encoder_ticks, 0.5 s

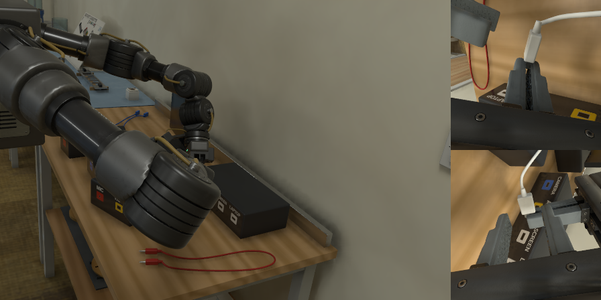R joints 51 71 -83 130 -15 -16 148, 440 -222 112, 47 67 -58, 23 54 81, 36. L joints 77 -12 -89 55 -62 13 133, 493 -195 89, -22 -53 -82, 32 75 -58, 3. Torso joints 731. Base. Camera -67 -1065 635, 55 75 -38, 83 -55 12
2628,2854,1099,3524,1875,1871,3737,36,2919,1911,1041,2670,1343,2194,3558,3,731,0,0,2048

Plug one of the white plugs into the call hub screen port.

2625,2772,1097,3480,1860,1819,3746,36,2918,1912,1041,2671,1343,2194,3559,0,731,0,0,2048
